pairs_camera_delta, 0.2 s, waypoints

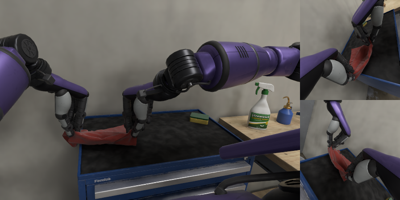R -64 116 757, -16 88 45, -58 -45 68, 0, tips 26 73 218, 37 94 221, 7 89 220, -22 88 213, -48 91 191. L -294 114 754, -6 94 33, -47 27 -84, 0, tips 26 -69 218, 38 -91 221, 7 -87 219, -22 -88 213, -48 -92 191. Camera 431, 5 -95 -32

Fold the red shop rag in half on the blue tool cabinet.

R: position x=+3 y=+4 z=-2 rotation rx=-0.1 ry=+0.4 rz=-0.1 thumb thumb_x=+3 thumb_y=+26 thumb_z=-9 index index_x=-1 index_y=-18 index_z=-6 middle middle_x=+1 middle_y=-8 middle_z=-4 little little_x=+0 little_y=+1 little_z=+0 | L: position x=+4 y=+15 z=+5 rotation rx=-0.4 ry=-0.6 rz=-0.7 thumb thumb_x=+3 thumb_y=-27 thumb_z=-10 index index_x=-2 index_y=+16 index_z=-6 middle middle_x=+1 middle_y=+5 middle_z=-3 ring ring_x=+0 ring_y=-1 ring_z=+0 little little_x=+0 little_y=+0 little_z=+0
